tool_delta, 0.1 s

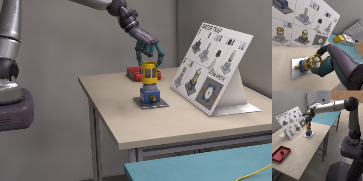R 35 339 1630, 0 100 0, 92 0 -38, 50, tips 16 14 124, 23 79 125, 6 80 125, -10 43 56, -22 42 51. Base. Camera 494, -1 26 96, 100 3 0

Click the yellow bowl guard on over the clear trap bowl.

R500499506500500500485t504539488i498478496m500480495r500500500l500500500 B500500500
